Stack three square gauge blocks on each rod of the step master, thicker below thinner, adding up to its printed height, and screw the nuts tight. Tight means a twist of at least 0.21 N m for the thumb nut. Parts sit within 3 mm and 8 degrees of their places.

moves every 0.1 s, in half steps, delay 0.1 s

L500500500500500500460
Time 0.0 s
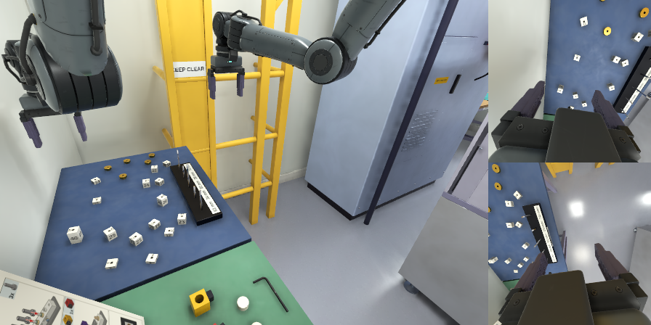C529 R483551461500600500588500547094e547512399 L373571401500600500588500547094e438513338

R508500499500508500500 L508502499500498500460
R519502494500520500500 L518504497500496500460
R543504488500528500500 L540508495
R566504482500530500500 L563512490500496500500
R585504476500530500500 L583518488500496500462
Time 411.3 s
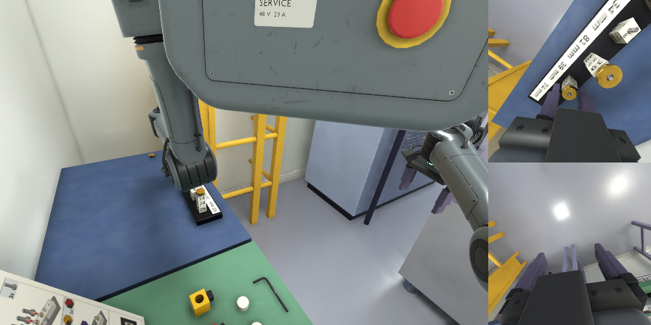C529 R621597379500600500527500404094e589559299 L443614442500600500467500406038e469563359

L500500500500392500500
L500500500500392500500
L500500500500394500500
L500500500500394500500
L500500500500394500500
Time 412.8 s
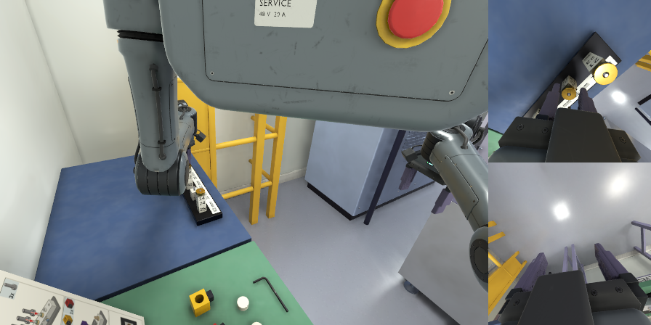C529 R621597379500600500527500404094e589559299 L443614442500600500535500593038e455563355

L500500500500394500500
L500500500500394500500
L500500500500394500500
L500500500500394500500e472494524
L500500500500394500500
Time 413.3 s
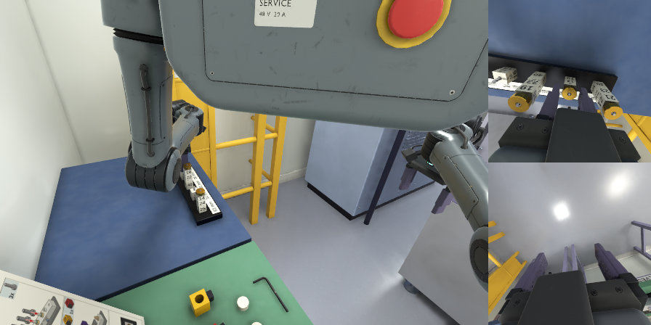C529 R621597379500600500527500404094e589559299 L443614442500600500438500578038e449562360

L498498502500394500500e484498513
L500500500500394500500e496500503
L502500498500394500500e500500500
L500500500500394500500e500500500
L500500500500404498500e500500502
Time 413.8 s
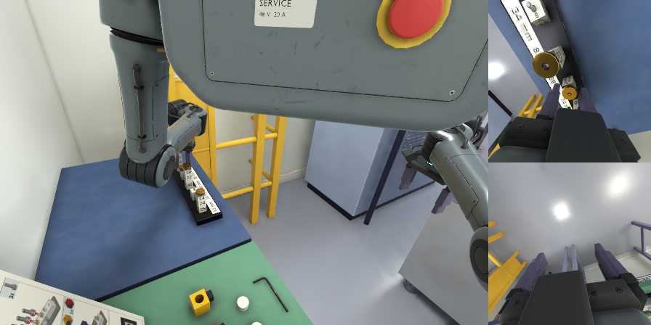C529 R621597379500600500527500404094e589559299 L443614442500600500401500487038e447561361

L500500500500432498500
L500500500500462500500
L500500502500484502500
hold
hold
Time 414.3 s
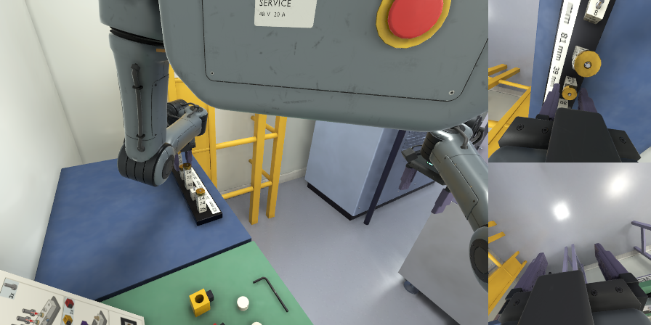C529 R621597379500600500527500404094e589559299 L443614442500600500417500444038e446561363

L500500500500500500462
hold
hold
hold
hold
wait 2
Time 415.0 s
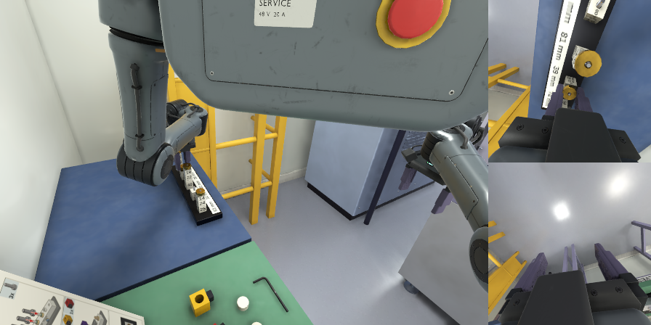C529 R621597379500600500527500404094e589559299 L443614442499600500417500444026e446561362

hold
L500500500500502498500
L500500500500514498500
L500500500500530500500
L500500500500558500500
L500500500500586500500
L500500500500598500500
